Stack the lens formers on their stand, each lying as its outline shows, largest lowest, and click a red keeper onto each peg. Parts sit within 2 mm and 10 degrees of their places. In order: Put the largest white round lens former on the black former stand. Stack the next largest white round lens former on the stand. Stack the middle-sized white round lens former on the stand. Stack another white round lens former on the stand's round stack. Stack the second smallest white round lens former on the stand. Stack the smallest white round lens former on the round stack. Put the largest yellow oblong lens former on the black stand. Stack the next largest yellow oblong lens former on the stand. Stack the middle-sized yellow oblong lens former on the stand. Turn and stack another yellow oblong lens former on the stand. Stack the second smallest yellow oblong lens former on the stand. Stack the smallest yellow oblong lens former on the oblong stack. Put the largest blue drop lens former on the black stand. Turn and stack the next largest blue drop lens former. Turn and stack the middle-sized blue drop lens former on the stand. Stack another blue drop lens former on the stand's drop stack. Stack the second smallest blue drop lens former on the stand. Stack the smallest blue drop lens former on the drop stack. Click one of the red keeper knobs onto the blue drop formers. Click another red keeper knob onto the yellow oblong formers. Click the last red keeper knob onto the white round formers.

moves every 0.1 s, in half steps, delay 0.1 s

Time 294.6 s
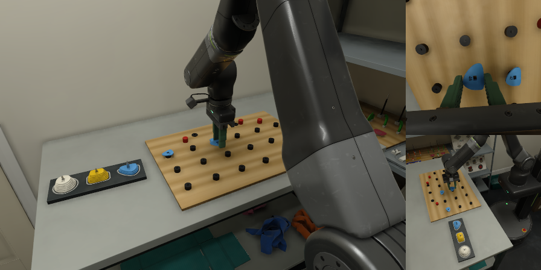C531 R508614420500600500465500594034e521490355

R403496475
R399498472500498502500
R399498472
R399498472
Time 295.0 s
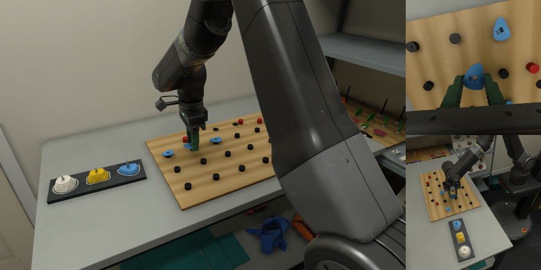C531 R486613415500600500464500593034e510492351

R399500472500498500500
R399500472
R401498472
R403500473
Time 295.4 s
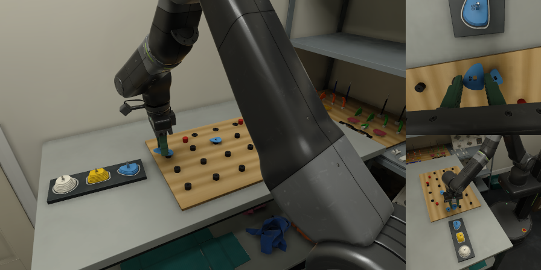C531 R463613409501600500464500593034e499496347

R407504475
R417508477
R441512483
R465516490
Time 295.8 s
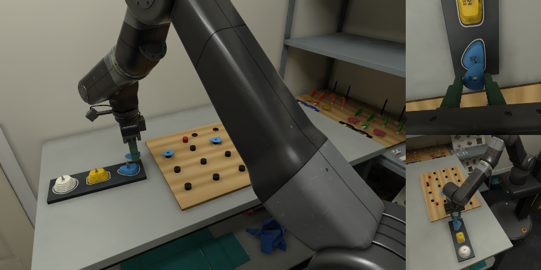C531 R445615404501600500464500593034e490502345

R486510495
hold
hold
hold
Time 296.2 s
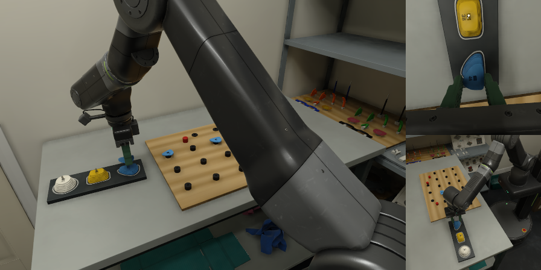C531 R443617404500600500464500593034e488503345

hold
hold
hold
R504498500
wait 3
R502506498
R502514500500498502500
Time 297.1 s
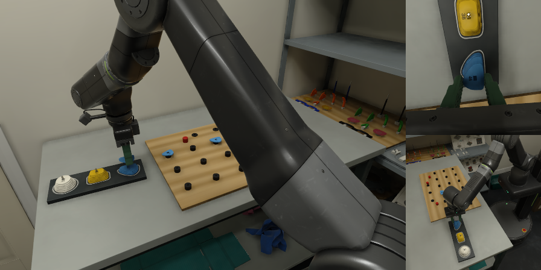C531 R443617404500600500464500593034e488503345

R502518500
R504518500
R504518498
R502518498
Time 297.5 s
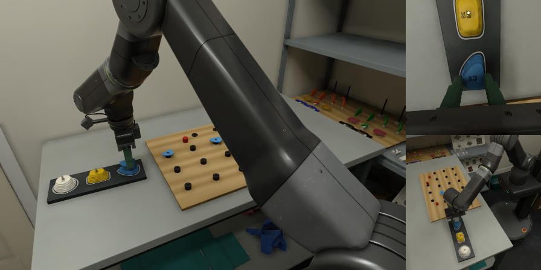C531 R443621404499600500463500593034e487505346

R504516500
R504508500500500498515
R504502500500500500513
hold
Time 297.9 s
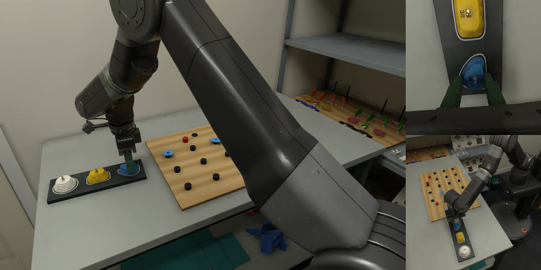C531 R443624404500600500463500593034e486506347

hold
hold
hold
hold
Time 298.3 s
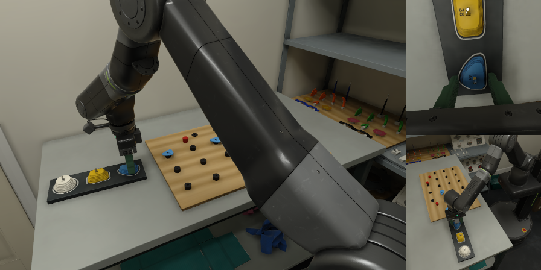C531 R443624404499600500463500593047e486506347

hold
hold
R502478498
R508458502
R531450516
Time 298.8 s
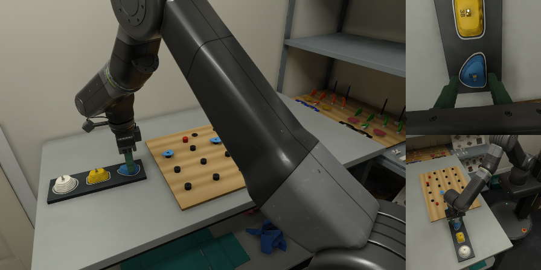C531 R443620404499600500463500593047e488504346

R556454531500498500504
R576470540
R586490547500498500500
R589500551
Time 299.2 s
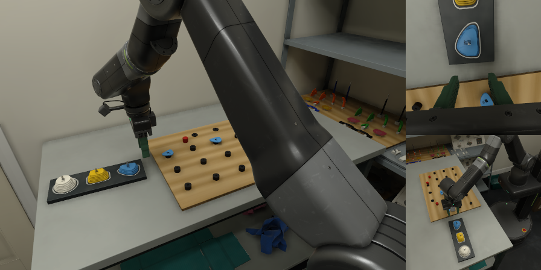C531 R459614413499600500462500592051e497499349

R591502549500498498500
R591502549502496498500
R589500549502496500500
R591500549500498500500
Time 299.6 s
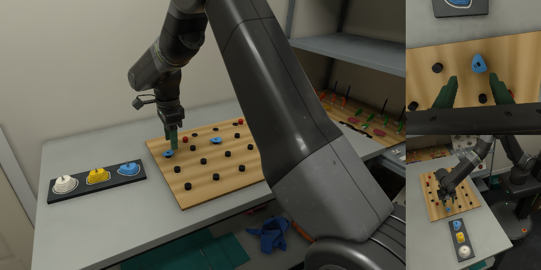C531 R476614423500600500460500592051e504498354

R591500549500498500503
R589504549
R587506549500498498500
R582510547500496498500
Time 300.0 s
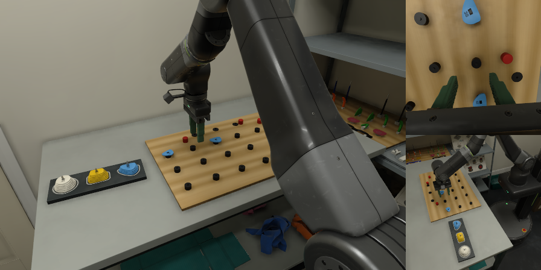C531 R499615435500600500458500591051e516500364

R574512540502498500503
R556510529502500500494
R537508518
R516504509
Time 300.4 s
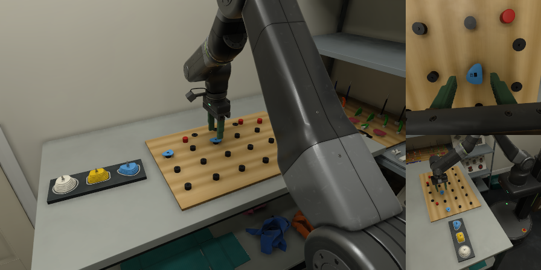C531 R511618442500600500457500590054e522503369

R504500502500500500504
R500498498
hold
hold
hold
